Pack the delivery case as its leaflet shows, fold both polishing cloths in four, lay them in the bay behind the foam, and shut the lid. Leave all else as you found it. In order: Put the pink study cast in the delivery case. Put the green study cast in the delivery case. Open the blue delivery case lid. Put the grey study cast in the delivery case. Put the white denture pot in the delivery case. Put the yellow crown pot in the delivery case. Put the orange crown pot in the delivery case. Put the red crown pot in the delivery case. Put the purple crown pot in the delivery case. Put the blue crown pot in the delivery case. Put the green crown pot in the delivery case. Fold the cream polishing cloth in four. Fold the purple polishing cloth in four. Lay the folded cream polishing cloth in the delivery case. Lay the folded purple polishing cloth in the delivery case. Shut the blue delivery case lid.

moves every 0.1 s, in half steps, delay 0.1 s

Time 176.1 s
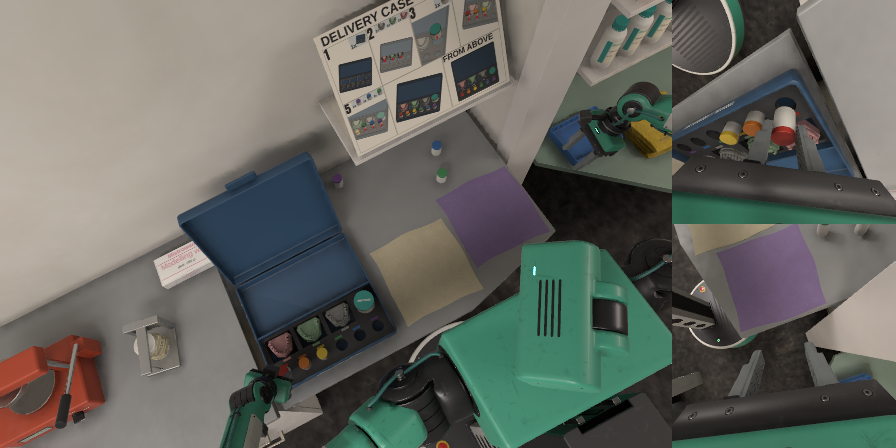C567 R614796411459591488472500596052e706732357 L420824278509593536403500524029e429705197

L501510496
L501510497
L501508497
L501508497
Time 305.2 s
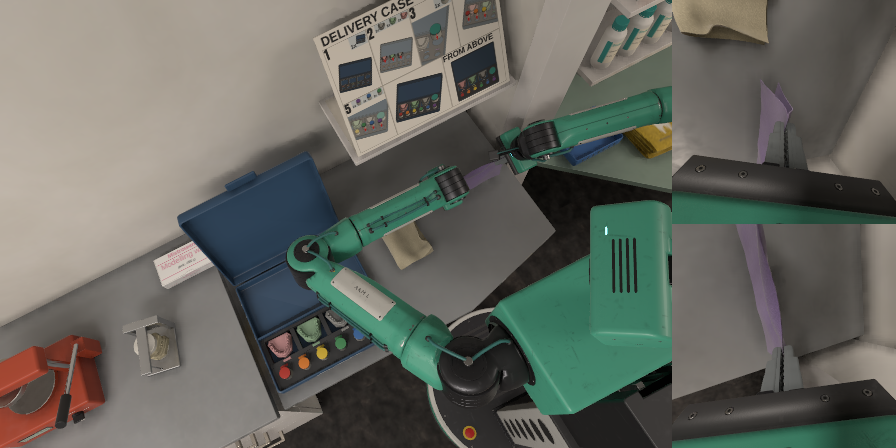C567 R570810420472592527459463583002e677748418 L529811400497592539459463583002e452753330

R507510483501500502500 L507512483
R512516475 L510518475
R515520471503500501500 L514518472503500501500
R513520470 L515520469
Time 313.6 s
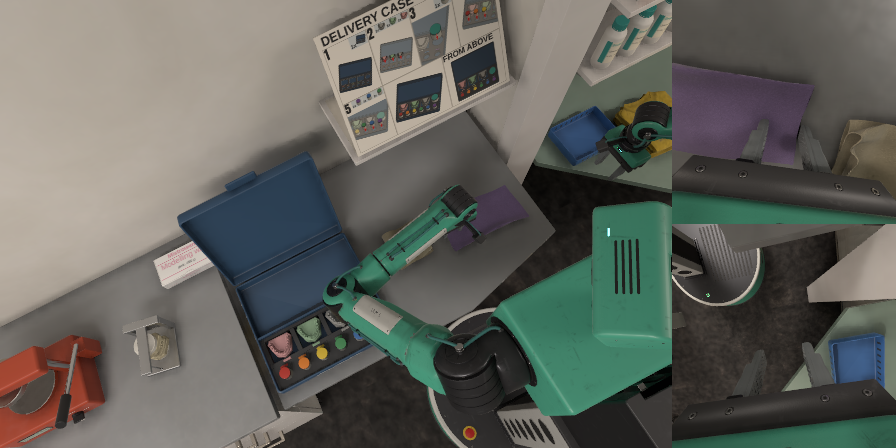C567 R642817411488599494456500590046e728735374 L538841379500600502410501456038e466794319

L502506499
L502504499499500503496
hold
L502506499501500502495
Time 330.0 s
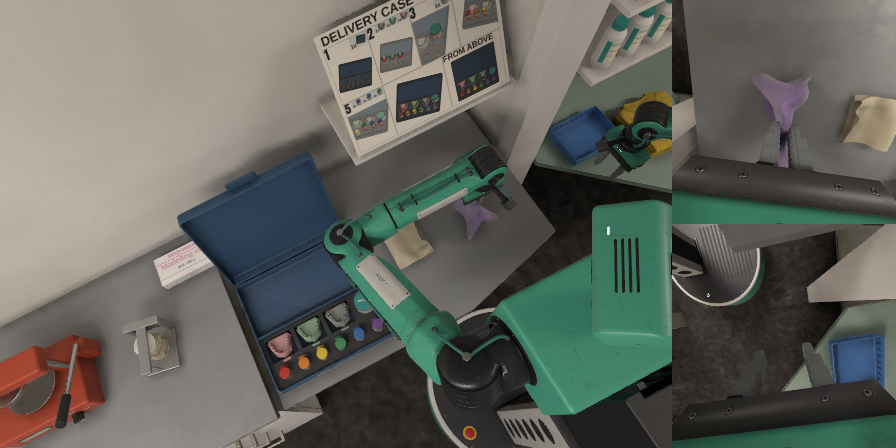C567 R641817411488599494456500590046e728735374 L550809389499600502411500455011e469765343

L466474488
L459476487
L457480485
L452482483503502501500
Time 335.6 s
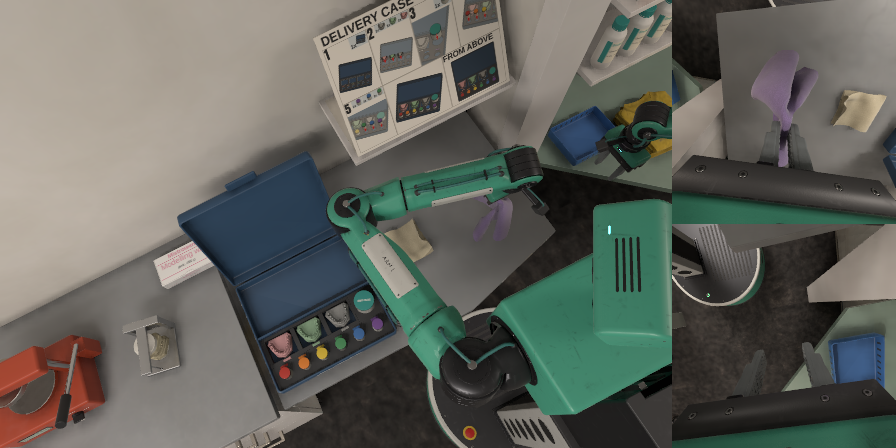C567 R641817411488599494456500590046e728735374 L561788382492598515411500455011e475743353

hold
hold
hold
hold
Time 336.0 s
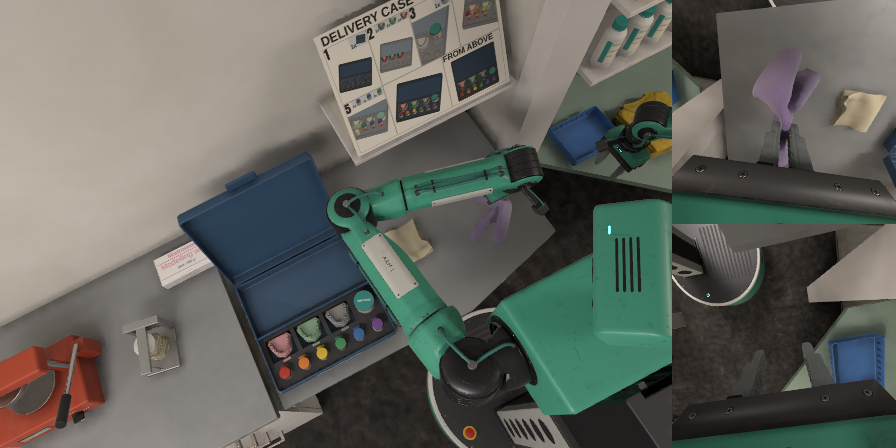C567 R641817411488599494456500590046e728735374 L561788382492598515411500455011e475743353

hold
hold
hold
hold
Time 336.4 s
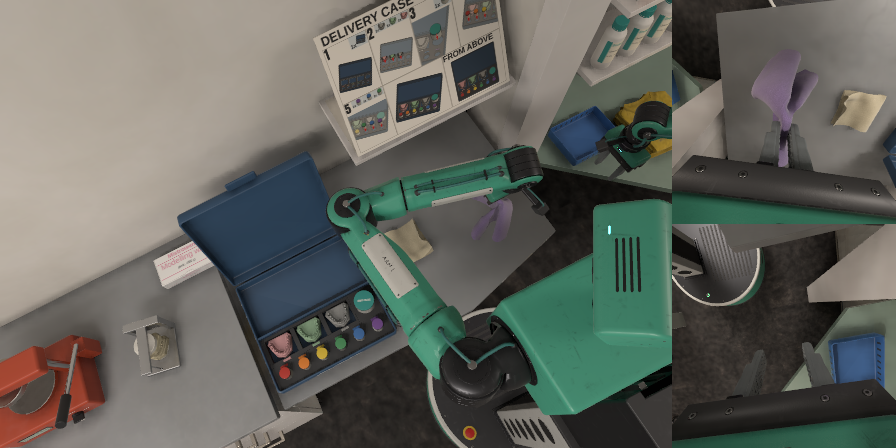C567 R641817411488599494456500590046e728735374 L561788382492598515411500455011e475743353

hold
hold
hold
hold
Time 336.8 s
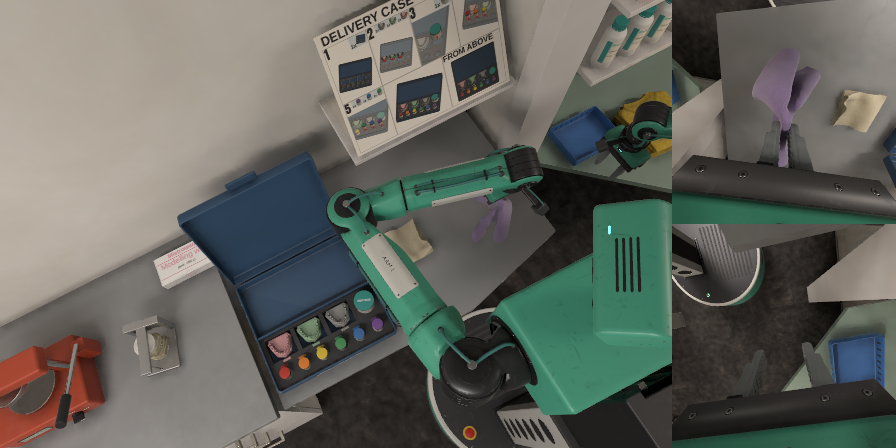C567 R641817411488599494456500590046e728735374 L561788382492598515411500455011e475743353

hold
hold
hold
hold
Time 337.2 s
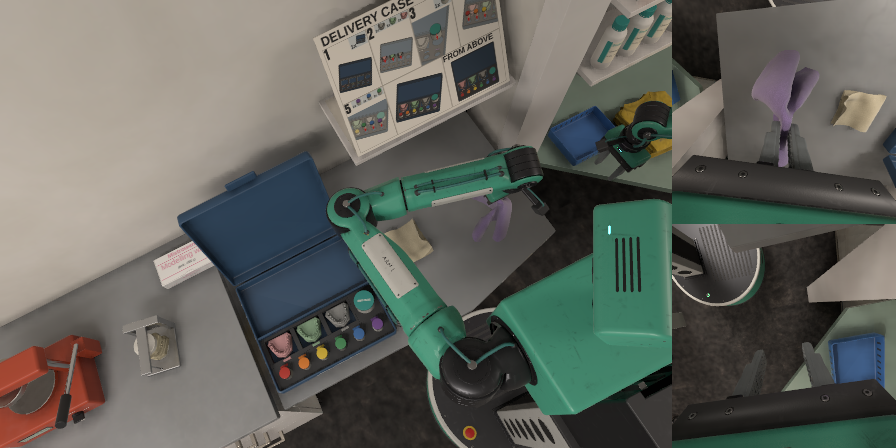C567 R641817411488599494456500590046e728735374 L561788382492598515411500455011e475743353

hold
hold
L498504505
L494512513503500501500
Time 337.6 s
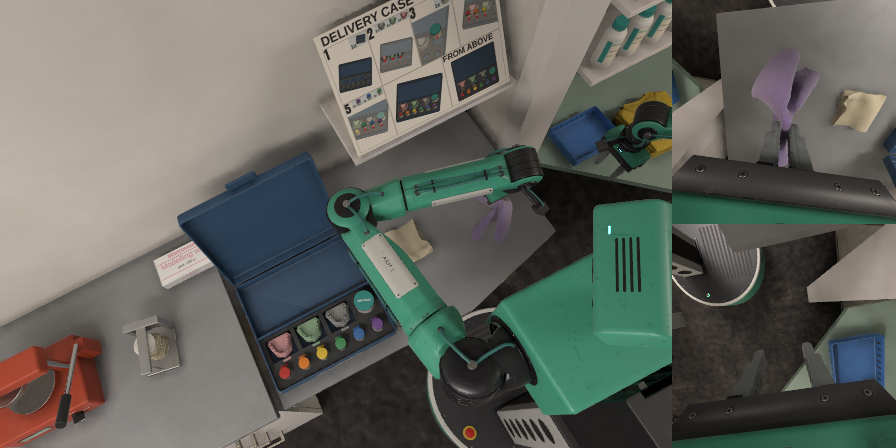C567 R641817411488599494456500590046e728735374 L561789383492598516411500455011e475743353

L491518518
L491520522505500502500
L490522525505502502500
L490522525504502501500
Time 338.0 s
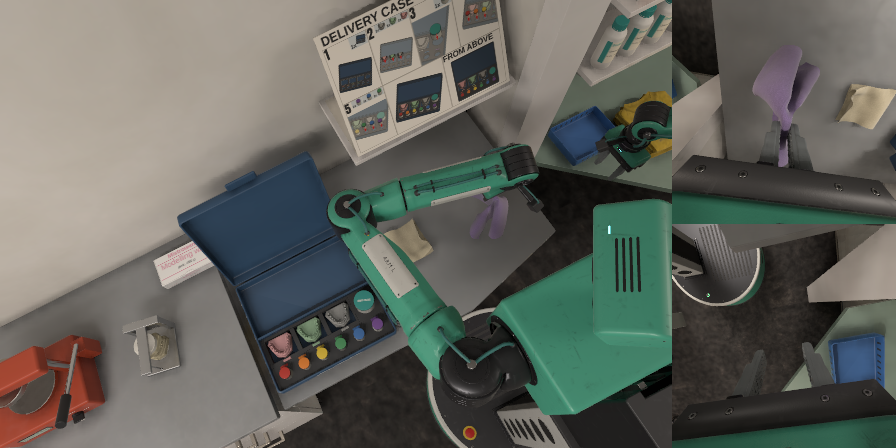C567 R641817411488599494456500590046e728735374 L559793388490598518411499455011e475744353

L489522523505500502500
L489520523505500502500
L490520525507500502500
L490520525507500502500
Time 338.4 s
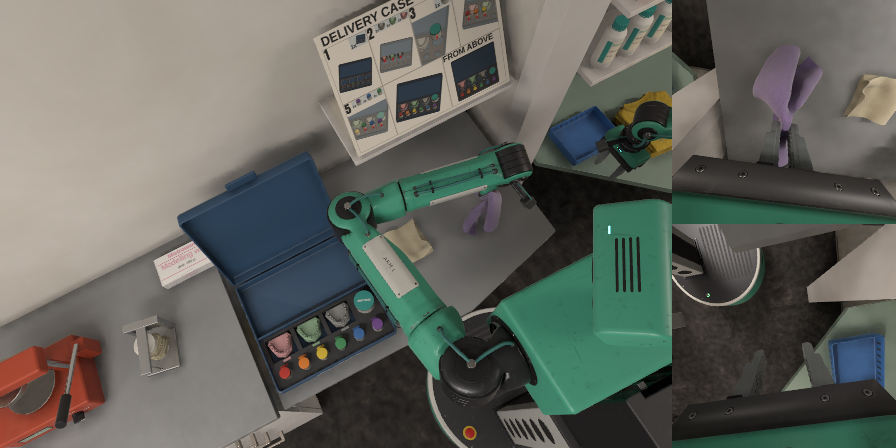C567 R641817411488599494456500590046e728735374 L557799394489597522410500456011e475747352

L488520525505500502500
L488520525505500502500
L488520525507500502500e503502501
L488520525507500502500
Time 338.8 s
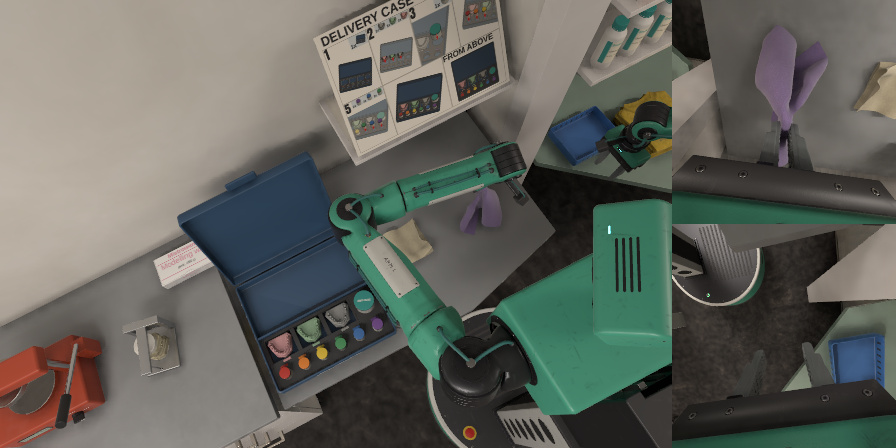C567 R641817411488599494456500590046e728735374 L554804401487596526410500456011e475748352

L486520526508500504500
L488522525506500504500
L488520525505500502500
L488518525507500502500
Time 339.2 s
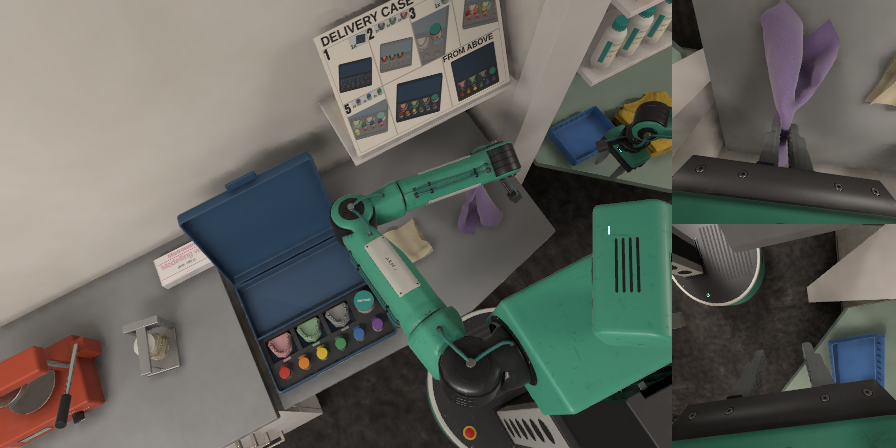C567 R641817411488599494456500590046e728735374 L552808407485594529410499456011e475749352

L488518525508500504500
L488520525508500504500
L490520525508500504500
L490518527508500504500
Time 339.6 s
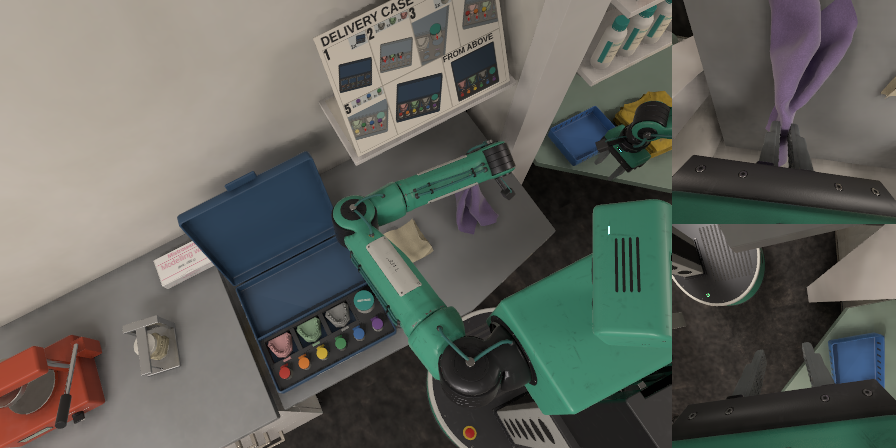C567 R641817411488599494456500590046e728735374 L549813413482592534410500455011e476751352

L490512520507500502500e506500504
L493508511504500501500
L496502506
hold
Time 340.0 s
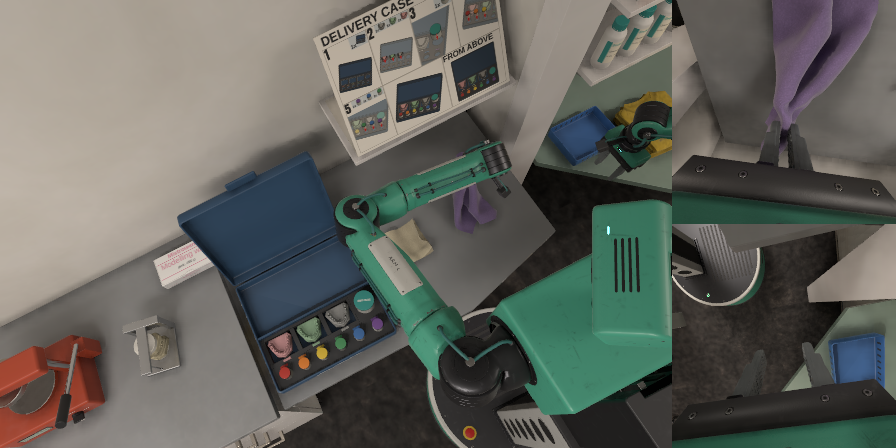C567 R641817411488599494456500590046e728735374 L548816418481591538410500456011e477752353

hold
hold
hold
hold
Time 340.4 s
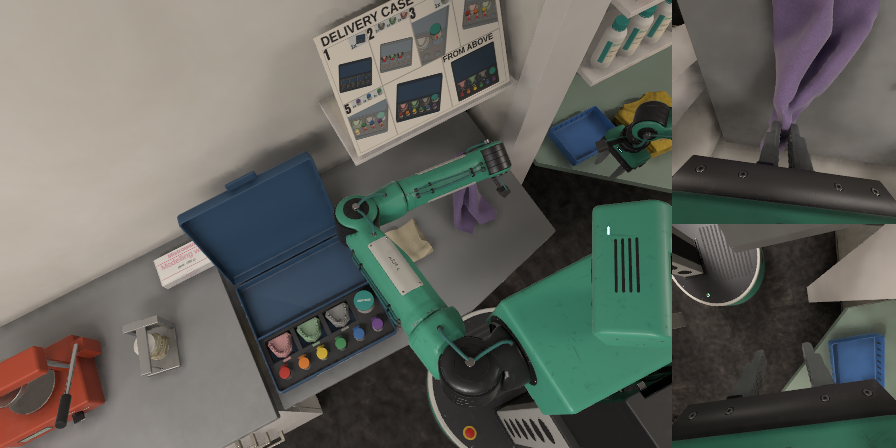C567 R641817411488599494456500590046e728735374 L548816418481591538410500455011e477752353

hold
hold
hold
hold
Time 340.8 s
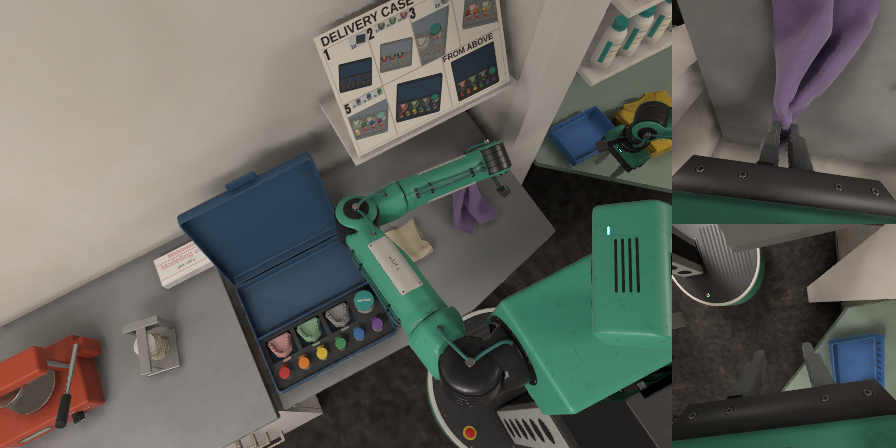C567 R641817411488599494456500590046e728735374 L548816418481591538410500455011e477752353

L496506501
L494512506503500501500
L493518511
L492522513
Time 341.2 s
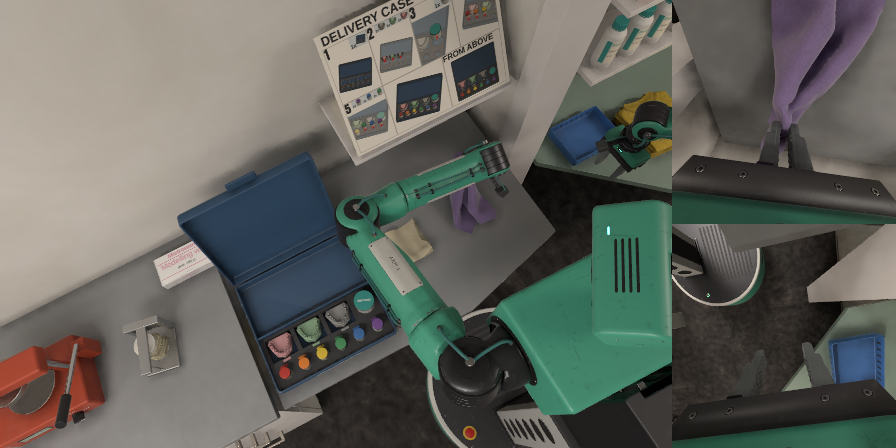C567 R641817411488599494456500590046e728735374 L547818419481590538410500455011e477753353

L490524514503500501500
L490524514
L490524514503500501500
L491522511
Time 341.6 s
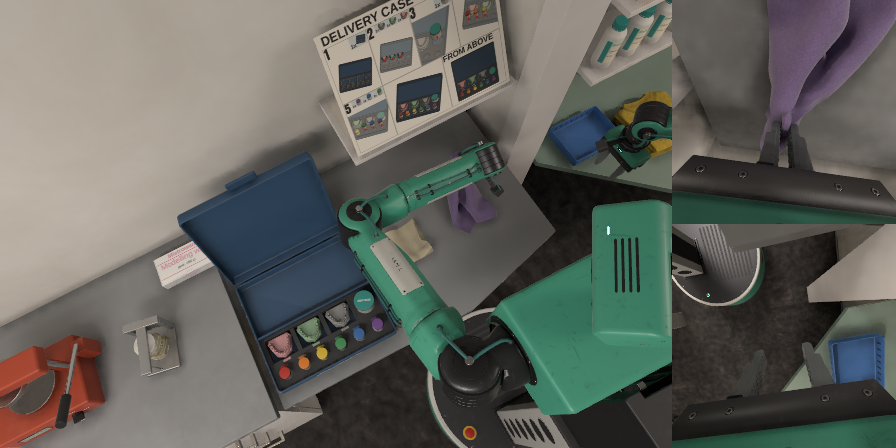C567 R641817411488599494456500590046e728735374 L545824423480590539411500455011e478756353

L493518509503500501500
L496512506502500499529
L499506503
L498500501500500500521
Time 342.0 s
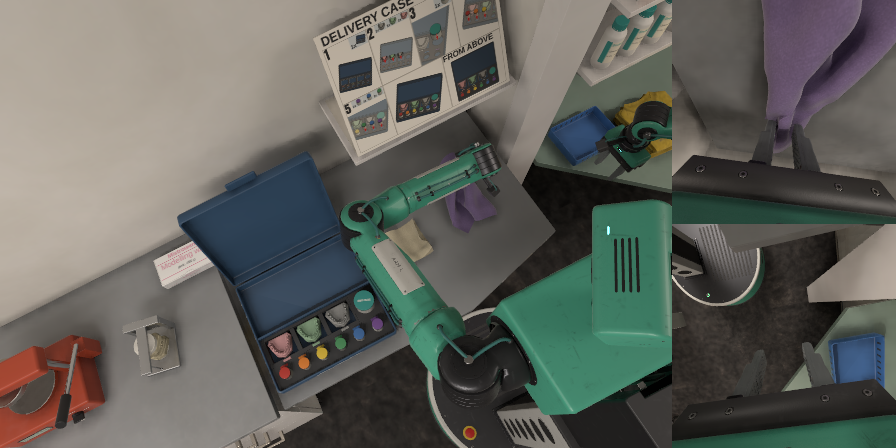C567 R641817411488599494456500590046e728735374 L544828425480589540411500455032e479758353

L501480491e499484503
L504458482497502499504
L506446475495500498500
L505446471492502496500
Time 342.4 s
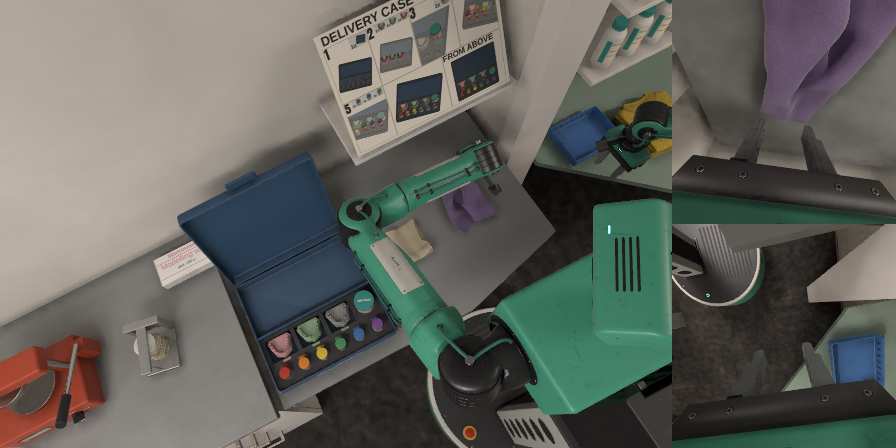C567 R641817411488599494456500590046e728735374 L545821422481590539410500456046e477754353

L502462468491514499500
L502480468490524501500
L502488468488528502500
L499490466488530502500e480480492
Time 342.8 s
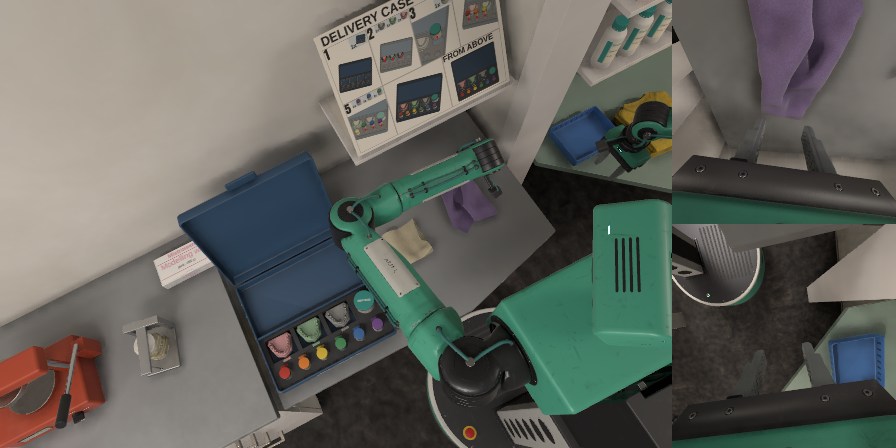C567 R641817411488599494456500590046e728735374 L545815416485593535405497468046e474751351

L496490465488532502500
L493490467488532502500
L492492465490532501500
L492494465490530501500
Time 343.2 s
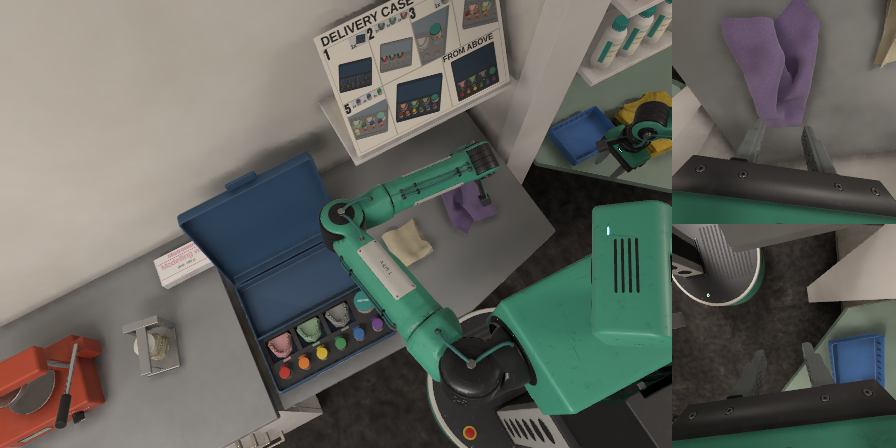C567 R641817411488599494456500590046e728735374 L544813408492596529400493495046e468747348

L492496465488530502500
L492496465488532502500
L492498465488530502500e486486490
L492498465490530501500
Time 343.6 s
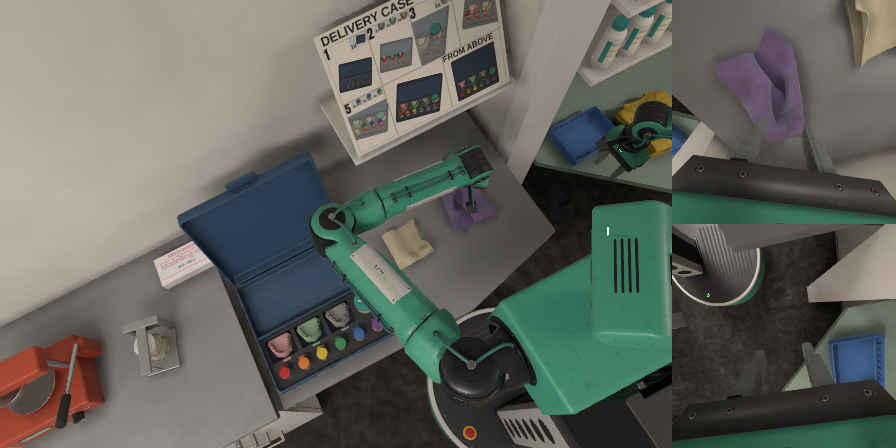C567 R641817411488599494456500590046e728735374 L543813401497598521402493520046e464744345

L493498467492532501500
L494500470494532500500
L497500472496532499500
L497502472497532499500
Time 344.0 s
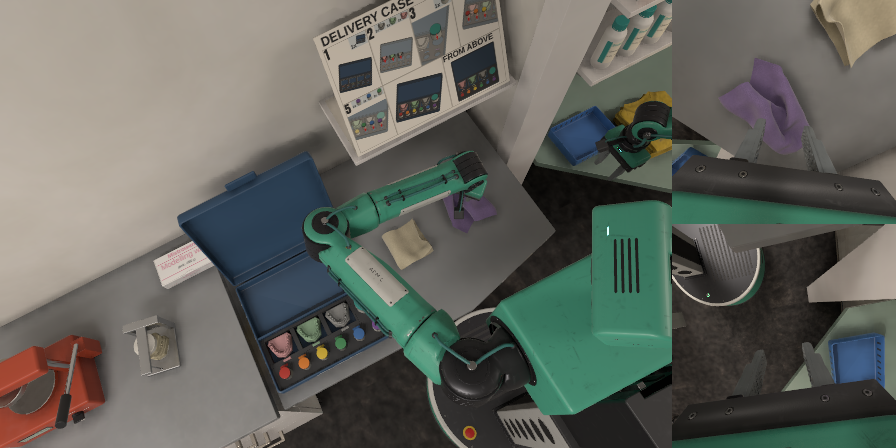C567 R641817411488599494456500590046e728735374 L542813395501599517409494541046e461743342

L496504470497532499500
L496506470497532499500
L497506472497534499500
L497508472497534497500e487496486
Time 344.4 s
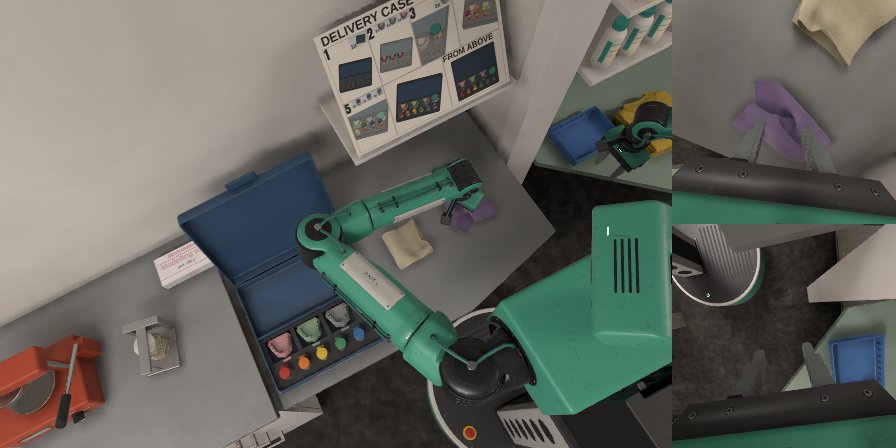C567 R641817411488599494456500590046e728735374 L541815389506599514425496565046e457743338

L497510472497532497500
L495510472497532499500
L495512472497532499500
L495512474497532499500
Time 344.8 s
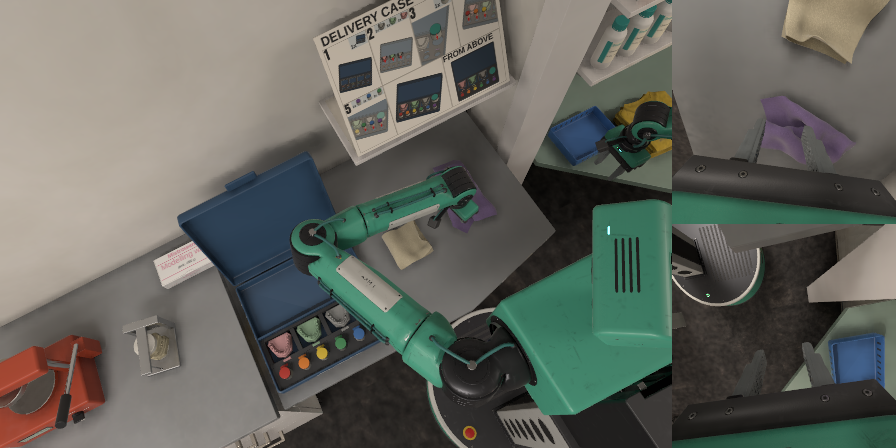C567 R641817411488599494456500590046e728735374 L540817383511599509443498582046e454743335

L499510479497526499500
L499506485497516499500
L499502490499508498500
hold
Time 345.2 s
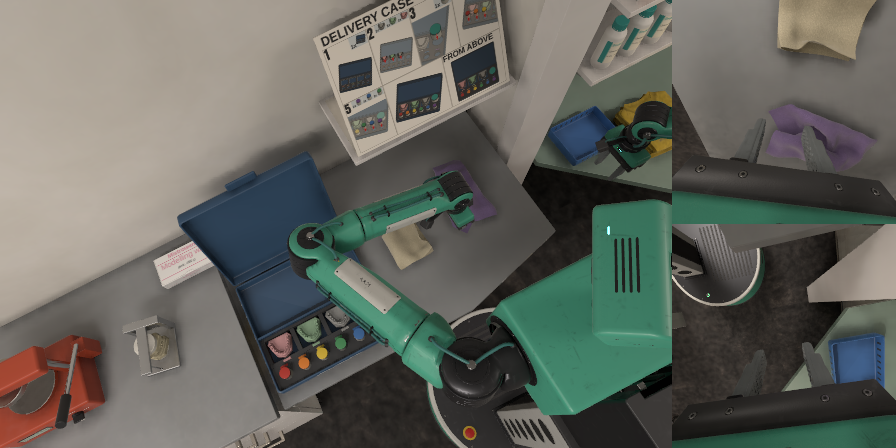C567 R641817411488599494456500590046e728735374 L540819380513599506456500590046e453744333

hold
hold
R484500497500500500503 L504500501499494503503
R466502495500500500496 L512502504497486503500
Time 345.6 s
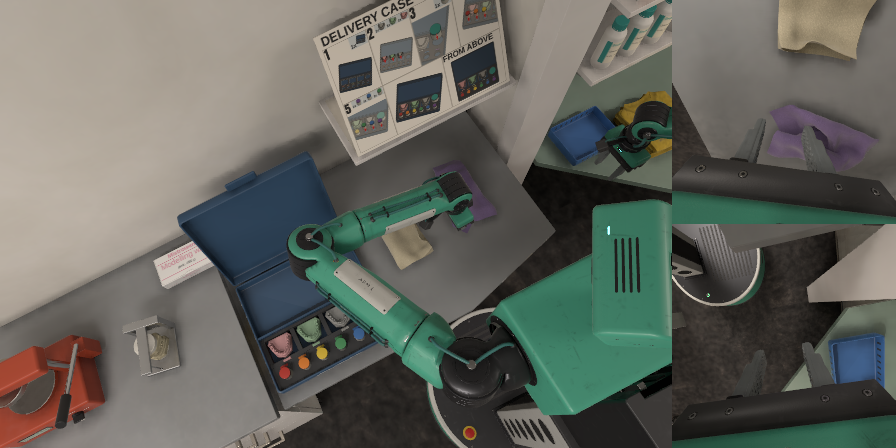C567 R641817411488599494456500590047e728735374 L540819380513599506455500589046e453744333

R452506496 L515504507497480503495
R441508495500500500497 L517508507498476505493
R437508494 L517512505498476505500
R436508493 L518516502495476504500
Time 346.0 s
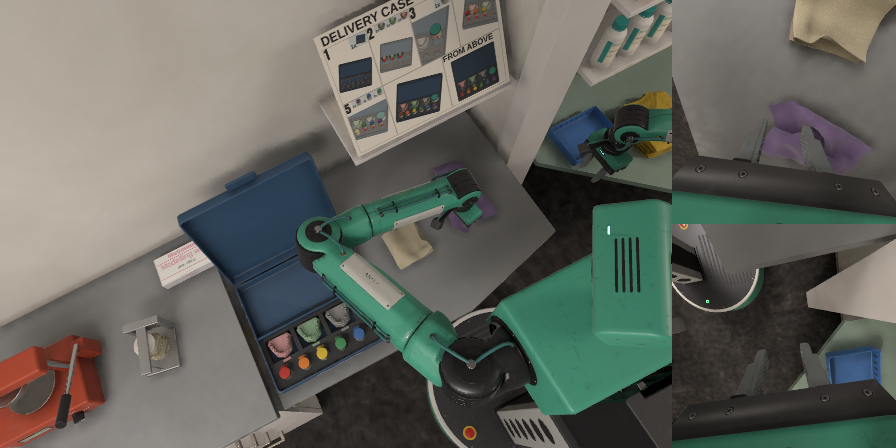C567 R628819410488599494456500590041e720739386 L544821382508600505440501580042e458746339

R438508492e453514554 L515518501495474504500e525510523
R441510489500500500497e451510553 L511520502498474505500
R439510489e449516549 L510522503498476505500
R439510489 L507526502495476504496
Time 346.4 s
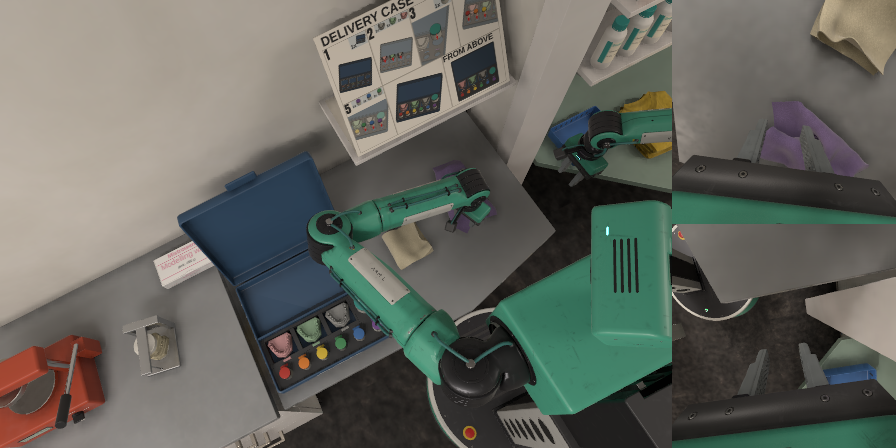C567 R616821409488599494456500590038e713741395 L547826383504600503427501568042e462748343

R440510487 L506528500495476504500
R440512487 L506530498498476505500
R441512489 L503536497499484503500
R443512488 L503540497498492501500
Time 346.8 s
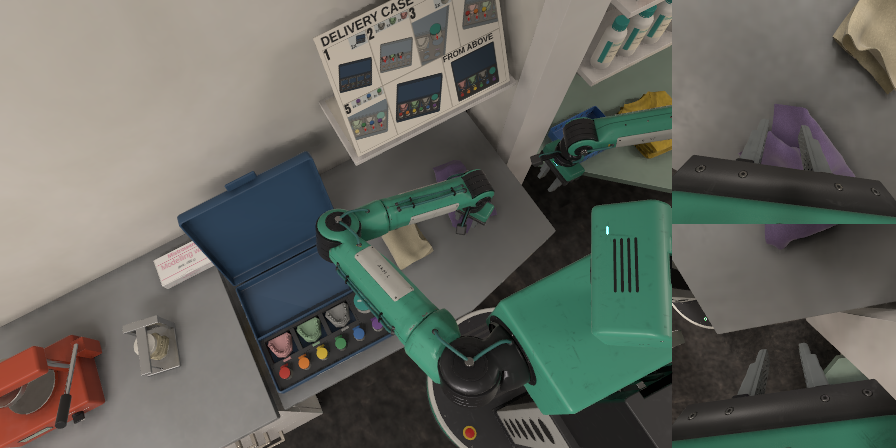C567 R603824407488599494456500590038e701746404 L548832383500600500416500554038e466753345

R452508491 L501534497500496500500
R468506492 L501526497
R485502494 L499512496
hold
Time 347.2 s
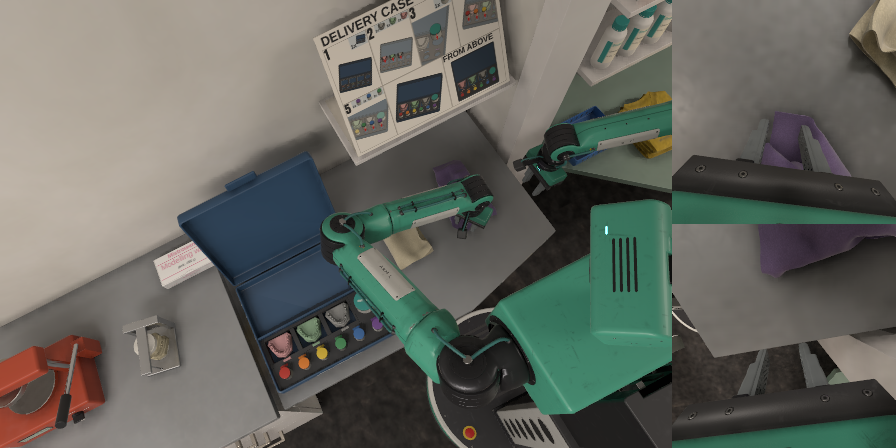C567 R594826406488599494456500590038e691750410 L549840383500600500414500551038e468758345

hold
R499498496
L499500498
hold
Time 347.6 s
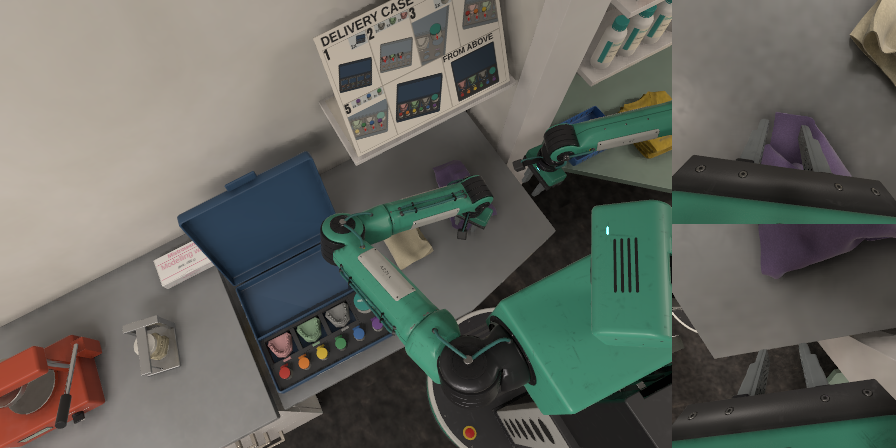C567 R594826405488599494456500590038e691750410 L549840383500600500414500552038e468758345

L499502498
L499504498
L501504497500500500493
hold
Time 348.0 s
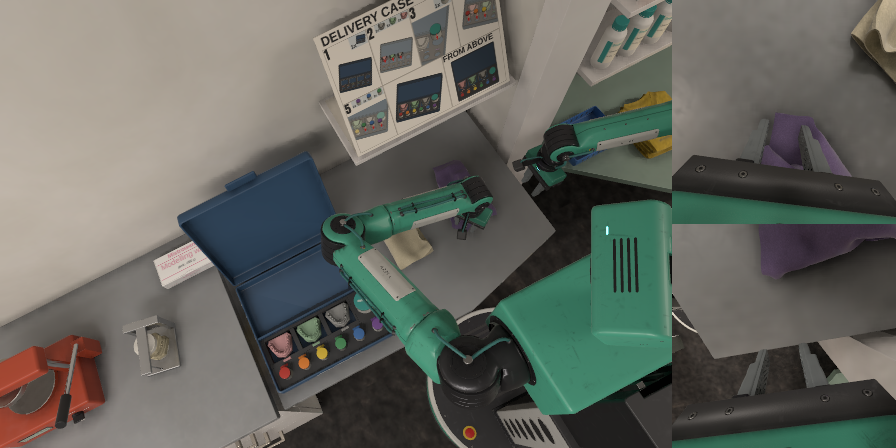C567 R594826405488599494456500590038e691750410 L549841383500600500414500552031e468759345

L499498496500500500492
L499500496
L499502498
L499504498
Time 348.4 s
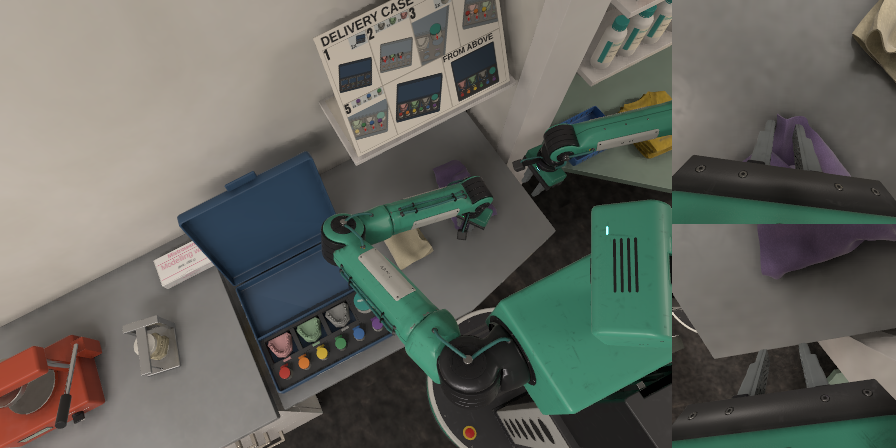C567 R594826405488599494456500590038e691750410 L549841383500600500414500552023e468759345

L499504498500500500495
hold
L499502498500500500492
hold
